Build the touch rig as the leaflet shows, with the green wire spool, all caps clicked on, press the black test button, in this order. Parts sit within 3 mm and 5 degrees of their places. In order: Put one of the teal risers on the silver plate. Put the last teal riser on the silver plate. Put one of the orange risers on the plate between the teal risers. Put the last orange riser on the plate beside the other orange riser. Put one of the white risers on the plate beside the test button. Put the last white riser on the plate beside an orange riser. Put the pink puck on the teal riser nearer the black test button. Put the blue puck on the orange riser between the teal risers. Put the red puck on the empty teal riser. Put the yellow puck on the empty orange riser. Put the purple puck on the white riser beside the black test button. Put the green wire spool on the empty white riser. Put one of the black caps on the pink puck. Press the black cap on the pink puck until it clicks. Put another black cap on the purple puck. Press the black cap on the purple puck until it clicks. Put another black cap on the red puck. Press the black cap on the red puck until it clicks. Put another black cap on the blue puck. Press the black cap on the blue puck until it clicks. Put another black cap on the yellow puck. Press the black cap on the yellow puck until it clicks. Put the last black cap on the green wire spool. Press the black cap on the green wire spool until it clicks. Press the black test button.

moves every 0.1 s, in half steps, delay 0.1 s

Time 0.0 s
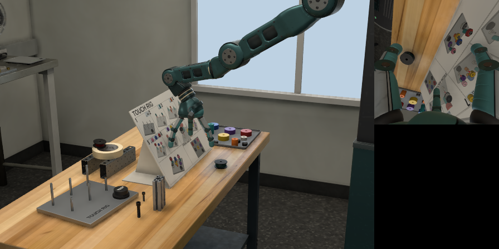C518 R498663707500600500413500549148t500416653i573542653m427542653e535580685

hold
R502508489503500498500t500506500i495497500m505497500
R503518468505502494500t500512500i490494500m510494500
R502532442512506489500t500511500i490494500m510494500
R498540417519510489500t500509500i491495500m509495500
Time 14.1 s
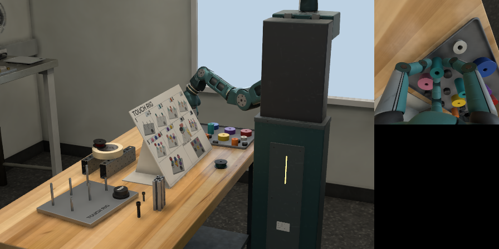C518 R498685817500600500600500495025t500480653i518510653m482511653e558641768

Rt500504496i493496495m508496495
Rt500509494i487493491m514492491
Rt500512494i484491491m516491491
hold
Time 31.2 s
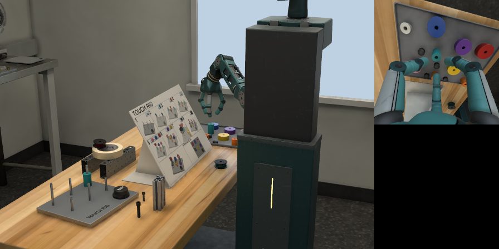C518 R522669810500600500575500434039t500472652i524514652m476514652e558632740

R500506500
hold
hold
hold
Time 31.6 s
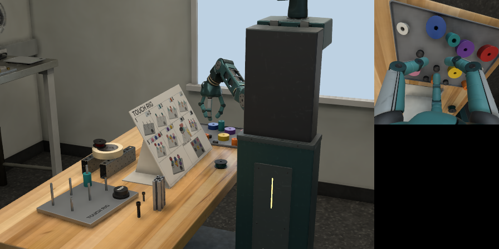C518 R522672810500600500575500434039t500472652i524514652m476514652e558634739

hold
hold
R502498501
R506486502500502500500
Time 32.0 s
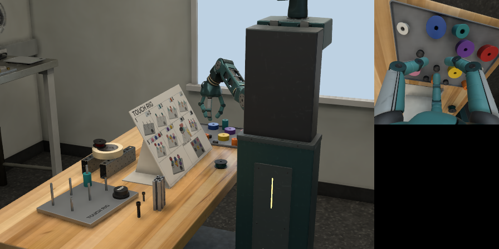C518 R522671810500600500575500434039t500472652i524514652m476514652e558634739

R514474509500508500500
R534474528500518500500
R554486544500524500500
R565502550500528500500
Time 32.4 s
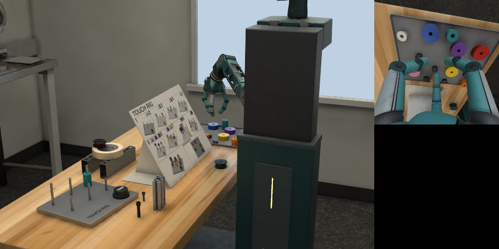C518 R527667814500600500569500427039t500472652i524514652m476514652e559631741

R562514547500528500500
R545522534502522501500
R526522521502514501500
R510514508
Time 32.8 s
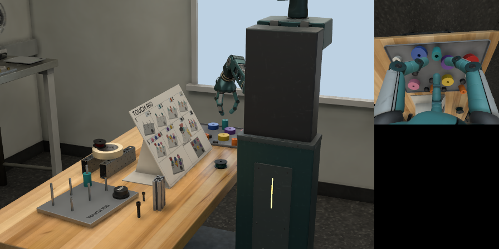C518 R538670822499600500554501416039t500472652i524514652m476514652e565627745

hold
hold
R499522502
R499544502
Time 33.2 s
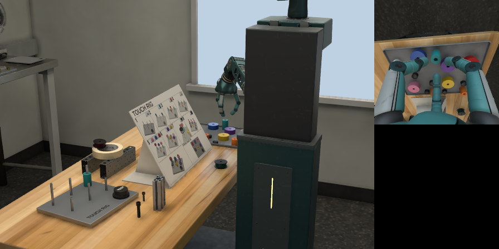C518 R539672823499600501553501415039t500472652i524514652m476514652e565627745

R497552501
R497548501t500502500i498499500m502499500
R499538502t500507500i493496500m507496500
R500526500t500511500i490494500m510494500
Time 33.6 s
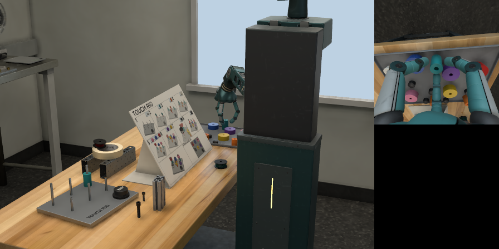C518 R538683823500600500553500415037t500473652i523513652m477513652e565628745

R500514500t500511500i490494500m510494500
Rt500508500
Rt500503498i494496496m506497496
Rt500508495i487493492m512493492
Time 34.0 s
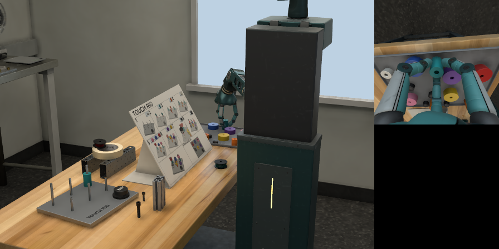C518 R538684824499600501553501415023t500480654i518510654m483510654e565628745

Rt500512492i483490489m516491489
Rt500512494i484491491m515491491
hold
Rt500511495
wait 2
R502480501
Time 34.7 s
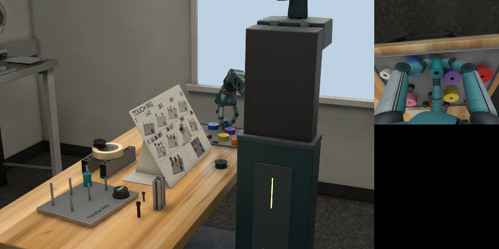C518 R538685824500600501553501415022t500480652i517510652m484510652e565628745

R507456503500502500500
R527432508500504500500
R547418511503506499500
R561416514503508499500
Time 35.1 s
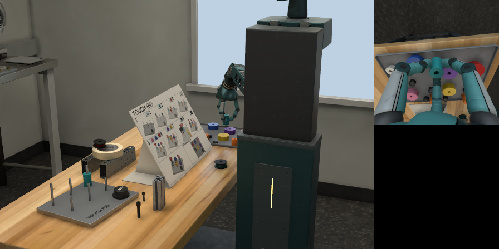C518 R541677824500600501552501415022t500480652i517510652m484510652e567628745

R567420515503508499500
R569420515502508501500
R569418515504508500500
R570418513504508500500
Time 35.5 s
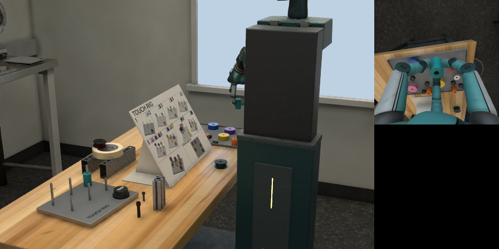C518 R555659828500600503547503412022t500480652i517510652m484509652e573624748

R568416513504508500500
R568416513504508500500
R567418515504508500500
R569420515504508501500
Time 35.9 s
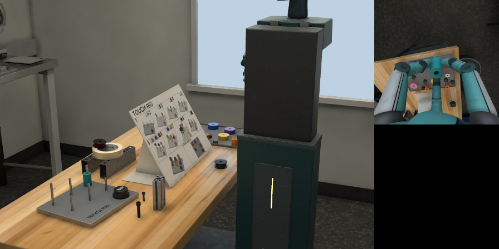C518 R570641831500600507542506409022t500480652i517510652m484509652e581615752

R570420513506508502500
R568420513506508500500
R562424511504508500500
R542448507503506499500
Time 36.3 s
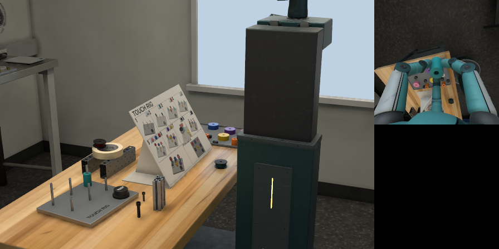C518 R585624834500599511536510407022t500480652i517510652m484509652e589603755

R522474504
R506492502i485490491m514491493
hold
hold
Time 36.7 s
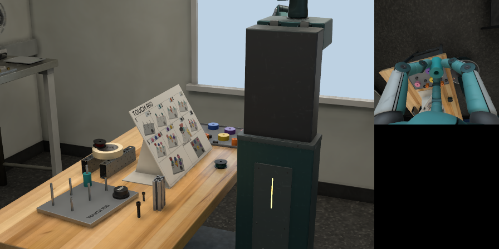C518 R591616835501599512533511406022t500480652i517510652m484509652e592596756

hold
B499500501
B490500506
B475500515
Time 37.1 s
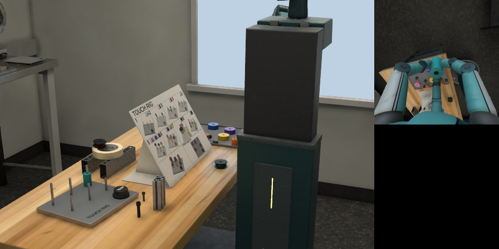C518 R591616835501599512534511406022t500480652i517510652m483510652e592596755

R496496494502500501500 B461499525
R490490487 B454499531
Ri485490491m514491492 B455499529
Ri485490491m514491492 B464499522
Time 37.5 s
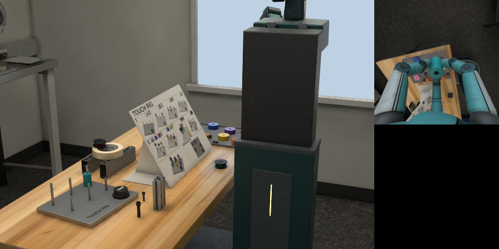C518 R573616822499599513539512409022t500480652i517510652m483510652e580596743

Ri485490491m514491492 B479500513
R510508512i485490492m514491493 B494500505
Ri485490492m514491493 B501500505
Ri485490491m513491492 B502500511
